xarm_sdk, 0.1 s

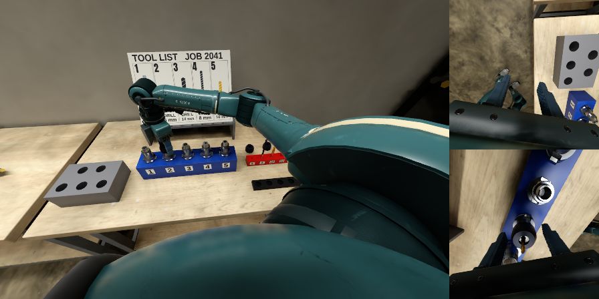R 538 -140 942, 0 0 -100, -100 -4 0, 63. L 493 266 1052, 0 0 -100, 64 -77 0, 50. Base. Head -40 46. Camera 91 -52 1336, 53 -45 -72, -64 -76 0
right.set_servo_cartesian([537.7, -140.0, 941.7, 179.9, 0.3, -87.6])
right.set_gripper_position(491)
left.set_servo_cartesian([492.9, 266.2, 1051.8, -180.0, -0.1, 40.0])
left.set_gripper_position(385)
base.move(0.0, 0.0, 0.0)
head.move(-40.1, 45.7)

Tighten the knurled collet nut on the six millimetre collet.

right.set_servo_cartesian([538.2, -138.9, 941.7, 179.9, 0.3, -72.2])
left.set_servo_cartesian([492.8, 266.2, 1051.8, -180.1, -0.2, 40.0])
